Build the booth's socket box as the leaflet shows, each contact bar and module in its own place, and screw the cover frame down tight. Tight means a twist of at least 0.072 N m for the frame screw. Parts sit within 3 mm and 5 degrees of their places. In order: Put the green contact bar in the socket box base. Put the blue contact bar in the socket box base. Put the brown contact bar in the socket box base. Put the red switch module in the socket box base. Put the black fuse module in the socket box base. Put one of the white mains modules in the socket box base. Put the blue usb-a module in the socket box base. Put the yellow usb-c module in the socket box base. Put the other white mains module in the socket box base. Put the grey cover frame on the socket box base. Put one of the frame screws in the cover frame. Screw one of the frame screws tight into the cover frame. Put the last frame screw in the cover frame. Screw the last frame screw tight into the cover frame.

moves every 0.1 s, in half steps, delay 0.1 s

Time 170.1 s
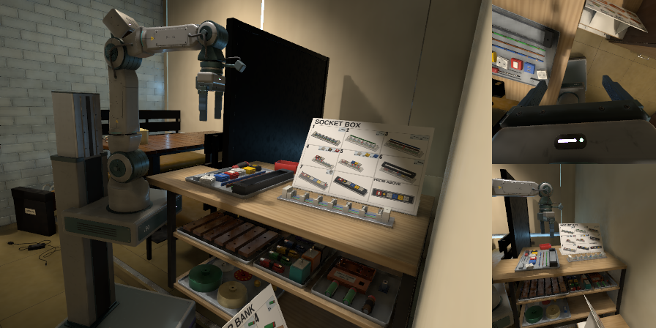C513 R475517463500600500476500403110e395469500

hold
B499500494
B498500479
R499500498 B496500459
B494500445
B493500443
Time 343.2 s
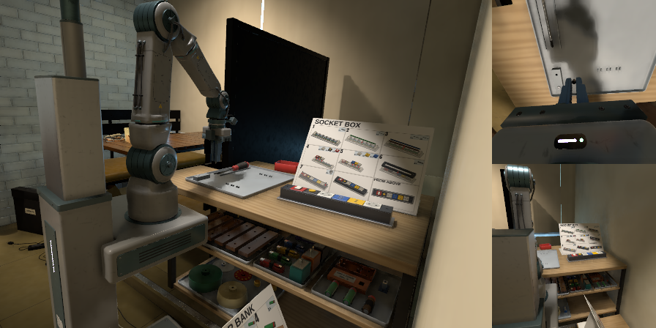C513 R475561518500600500579500439008e438453455

R579498452
R579498452499498498500
R579498452499496498500
R579498452
R581498452500496500500
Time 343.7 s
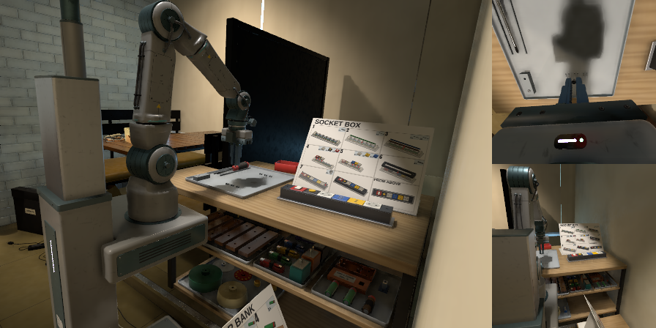C513 R495560505500600500581500441008e441453456

R584498452
R583498454499496498500
R578498454
R577500453500498500500
R579502452500498500500
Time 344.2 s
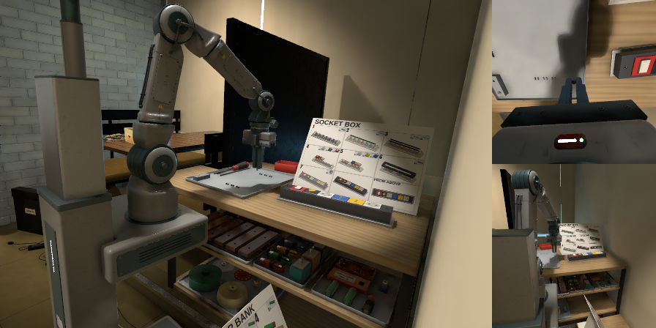C513 R515560493500600500583500444008e449454460

R580500453500496500500
R577498456
R570502460499496498500
R558508467
R539514479
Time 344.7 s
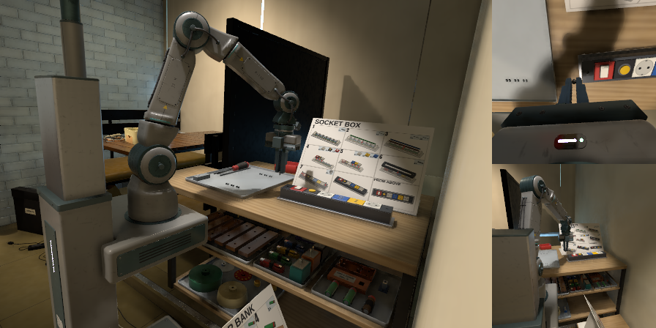C513 R534560482499600500584501446008e460457465

R520518487
R506516495
R500512500
R498508501
hold
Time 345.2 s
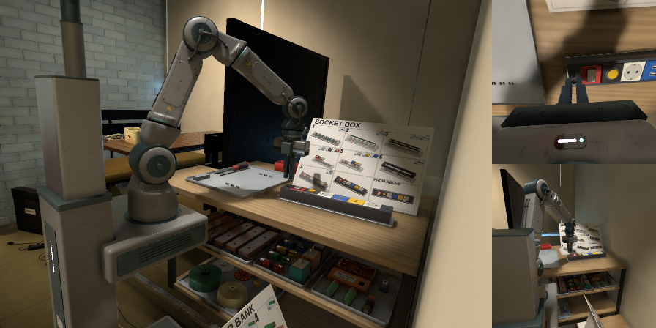C513 R540564479500600500584500446008e465459466

R500504500
hold
R501502502
hold
R500500500
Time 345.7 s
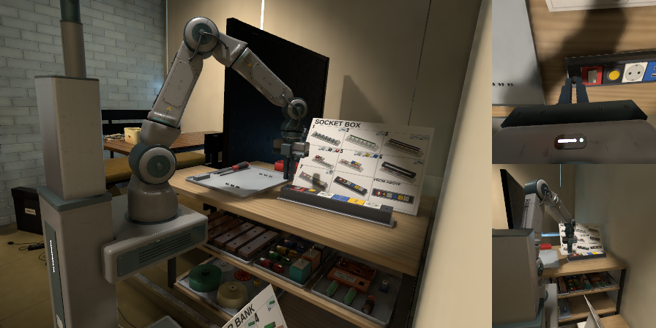C513 R540565479500600500584500446008e466460467

hold
hold
R499502496
R498504494
R499506496
hold
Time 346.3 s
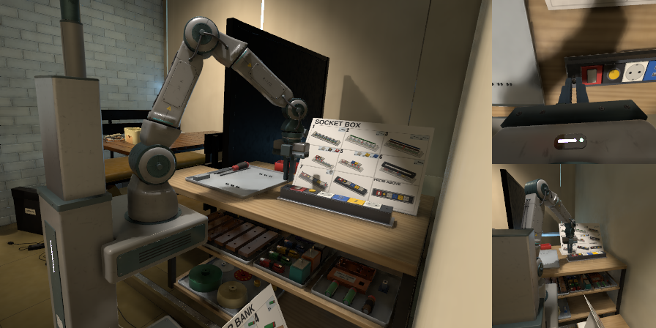C513 R539565478500600500584500446008e466460467

R500504500
hold
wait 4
R499502498
hold
R500504500
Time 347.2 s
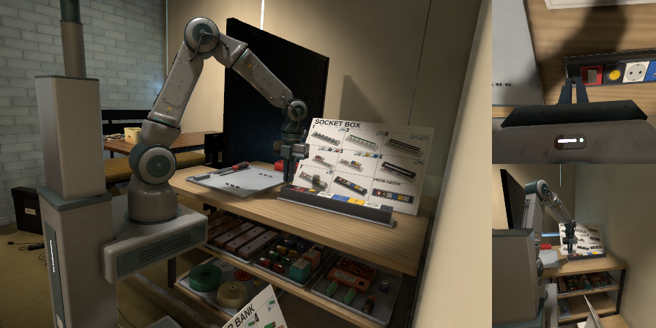C513 R539566478500600500584500446008e466460467

R500504500
R500504500
R500504500
R500504500
R500504500
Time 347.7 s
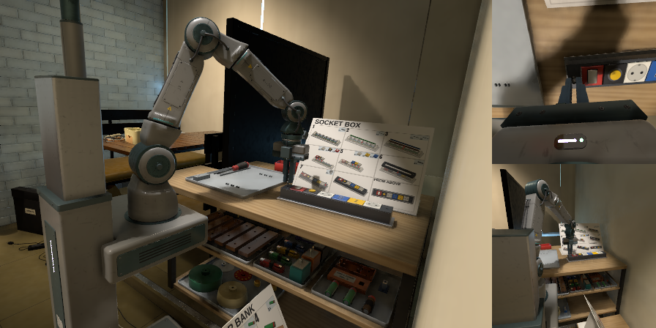C513 R539567478500600500584500446008e466460467

R499504498
hold
R500504500
hold
R501504502
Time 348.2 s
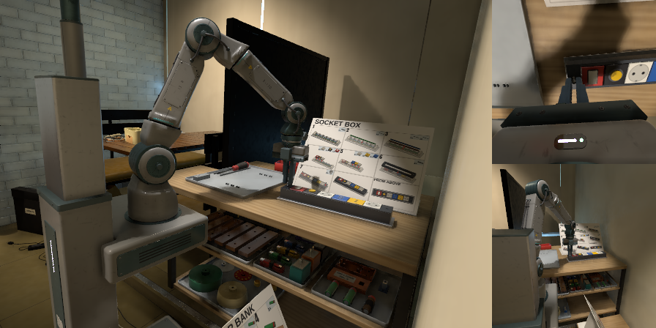C513 R539568478500600500584500446008e467460467

R500504500
R500504500
hold
R500502500
R500504500
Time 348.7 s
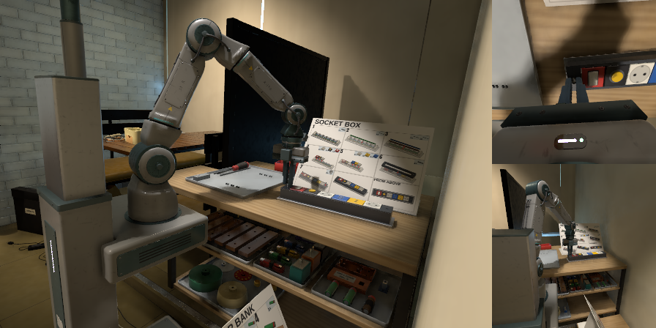C513 R539569478500600500584500446008e467460467

hold
R499504498
R500500500
hold
hold
hold
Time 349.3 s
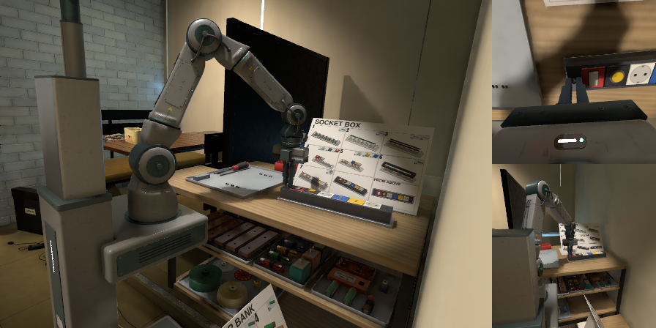C513 R539569478500600500584500446008e467460467

hold
hold
R500500500500500500504
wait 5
R500500500500506500500
R500500500500518500500
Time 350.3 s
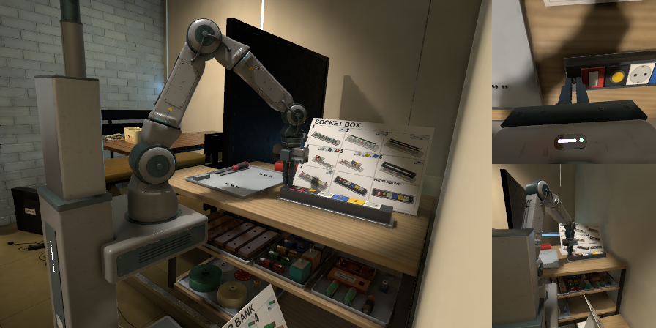C513 R539569478500600500584500446008e467460467

R500500500500530500500
R500500500500534500500
R500500500500534500500
R500500500500534500500
R500500500500532500500
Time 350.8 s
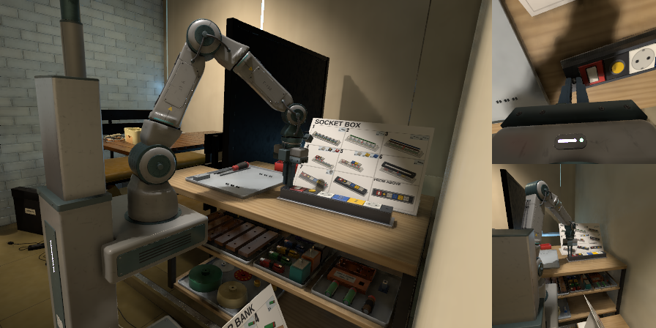C513 R539569478500600500568500426008e467461468

R499500498500532500500
R499500498500534500500
R500500500500534500500
R500500500500532500500
R500500500500532500500
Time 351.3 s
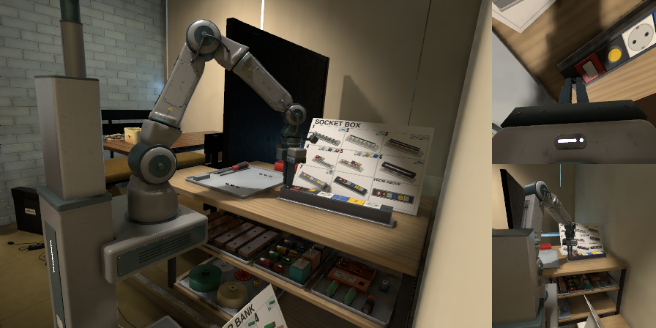C513 R539569478500600500544500410008e467461470

R500500500500534500500
R498500501500534500500
R500500500500532500500
R500500500500532500500
R500500500500534500500
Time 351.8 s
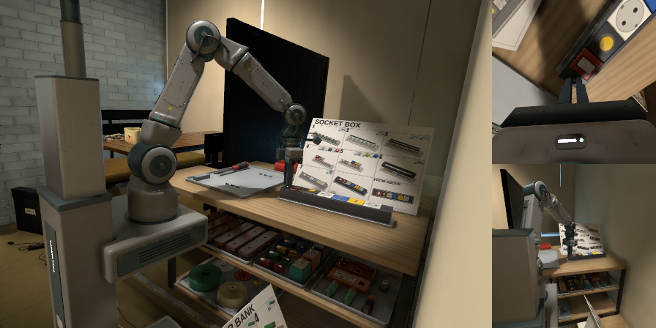C513 R539569478500600500517500401008e467461471

R500500500500534500500
R500500500500526500500
R500500500
hold
R500500500500500500500
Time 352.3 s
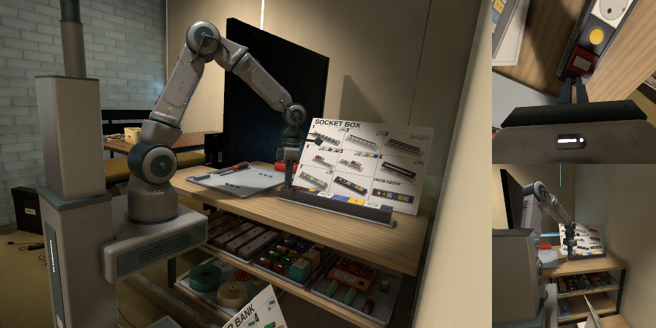C513 R539569478500600500496500400008e466461472

R500500500
R500500500500506500500
R500500500500532500500
R500500500500562500500
R500500500500582500500
R498500501500586500500
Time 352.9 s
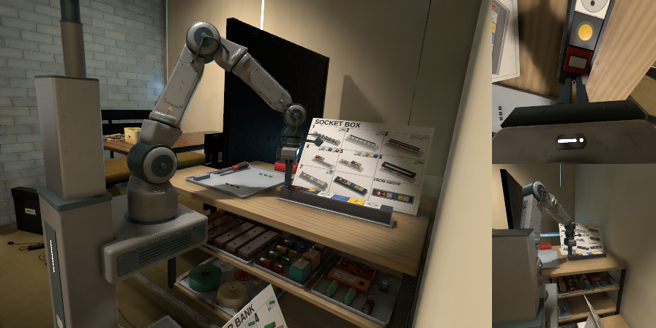C513 R539569478500600500475500403008e466461473

R500500500500584500500
R500500500500584500500
R500500500500584500500
R500500500500584500500
R500500500500584500500
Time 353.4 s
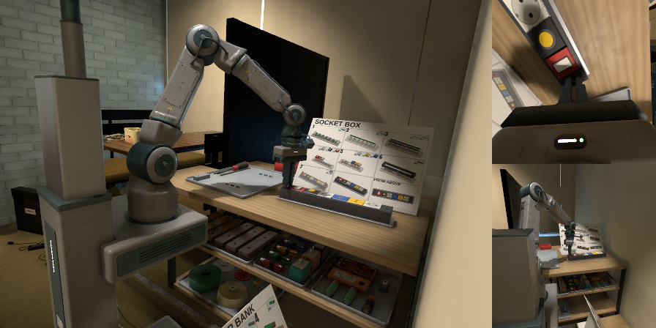C513 R539569478500600500413500451008e465462478

R500500500500586500500
R498500501498586501500
R500500500498584501500
R500502500500584500500
R500500500499584498500
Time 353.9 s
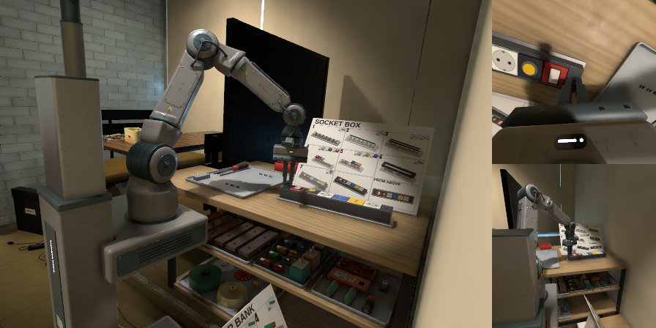C513 R539569478499600500401499516008e464464484

R500500500499584498500
R500502500500584500500
R500502500500584500500
R500502500500584500500
R500500500498584501500
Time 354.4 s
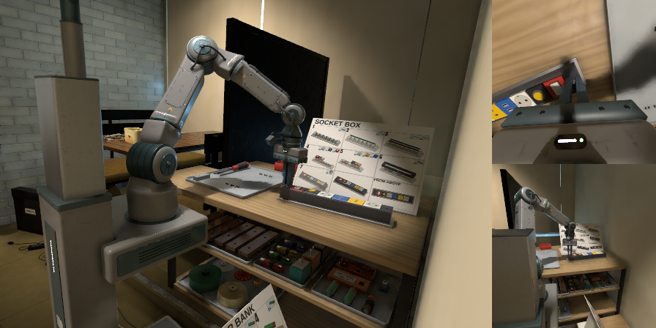C513 R539569478500600500443500582008e463468492

R500500500500586500500
R500500500500586500500
R500500500500584500500
R502500499498566501500
R500500500500536500500
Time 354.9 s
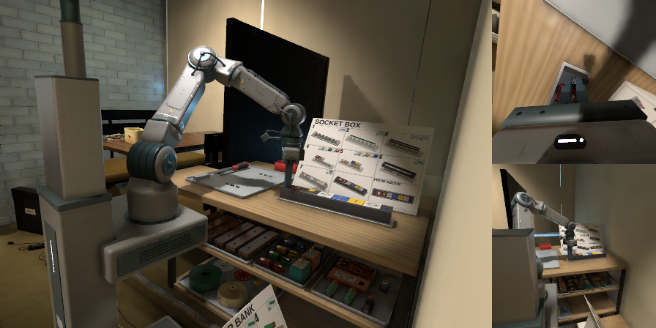C513 R539569478500600500513500599008e463473502

R500500500500510500500
hold
hold
R500500500500500500514
R500500500500500500507
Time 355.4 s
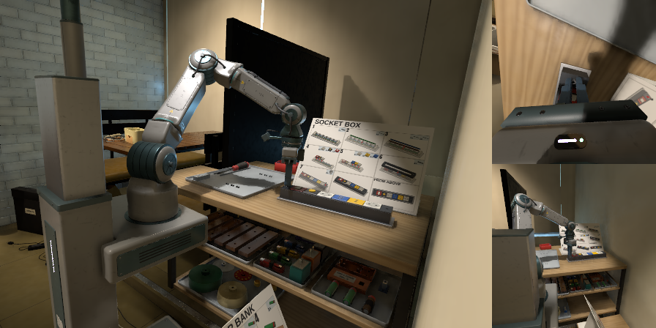C513 R539569478500600500522500598008e463475504

hold
R500500500
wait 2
R500500500500474500500
R500500500500426500500
R500500497500388500500
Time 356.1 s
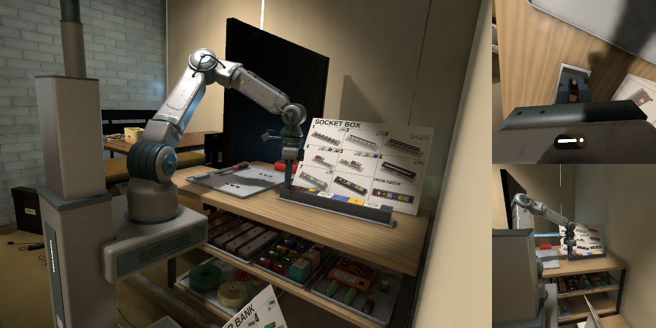C513 R539569478500600500516500599015e463475503

R500500497500372500500
R500500500501370502500
R500498500503370500500
R500498500503372500500
R500498500500372500500
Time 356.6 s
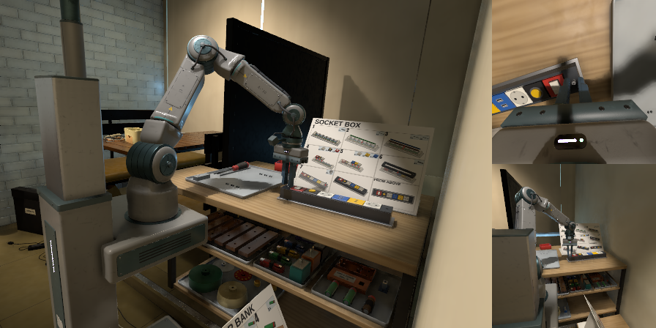C513 R539569478499600500423499563015e464467489

R500500500500370500500
R500500500500370500500
R499500498503370500500
R498500501501370502500
R500500500500372500500
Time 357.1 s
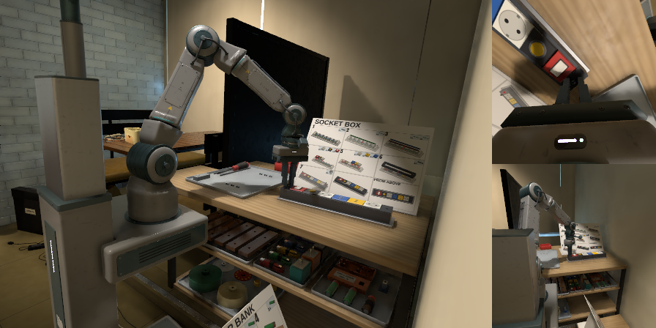C513 R539569478499600500409499458015e465463478

R500500500500372500500
R500500500500398500500
R500500500500444500500
hold
hold
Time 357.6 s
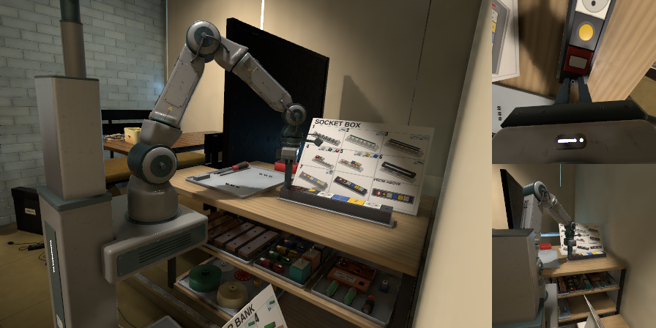C513 R539569478500600499478499403015e466461472

hold
hold
R500500500501500502495
hold
R500500500500500500495
R499500498499500498497
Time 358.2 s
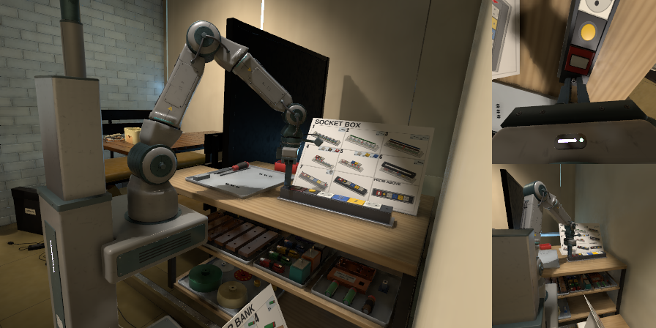C513 R539569478499600500479500402010e467461472

hold
hold
hold
R502498499500502500497
R502498499500502500504
